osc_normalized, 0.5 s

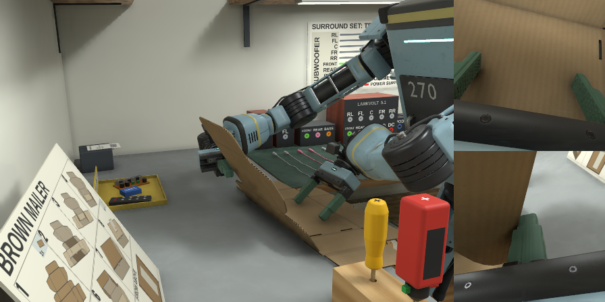R 561 -162 930, 1 99 -11, 100 -2 -6, 0. L 371 -91 839, 75 6 -66, 8 -100 0, 110. Base. Camera 819 807 1230, -25 -94 -24, -96 26 -3

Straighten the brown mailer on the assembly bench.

[-0.255, -0.026, -0.006, -0.020, -0.087, 0.283, 1.00, 0.000, 0.000, 0.000, 0.000, 0.000, 0.000, -1.00, 0.000, 0.000, 0.000]
